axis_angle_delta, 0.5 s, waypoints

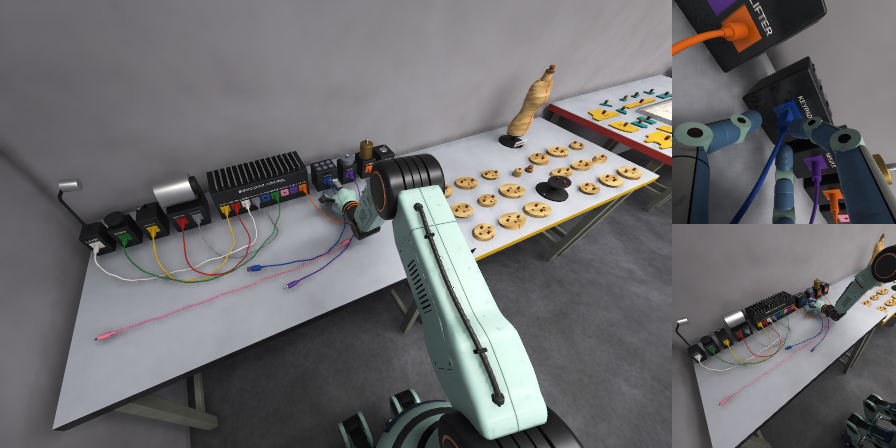R 747 -79 48, 98 4 -18, 13 -83 54, 29, tips 0 -32 147, 12 7 147, -18 11 147. Base. Camera 47 181 681, 62 -24 -75, -37 -93 0

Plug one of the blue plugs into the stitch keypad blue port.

position: 0.0 0.0 0.0; gripper: 0.0; thumb: 0.0 2.5 0.0; index: -0.5 -0.3 0.0; middle: 1.1 -0.7 0.0
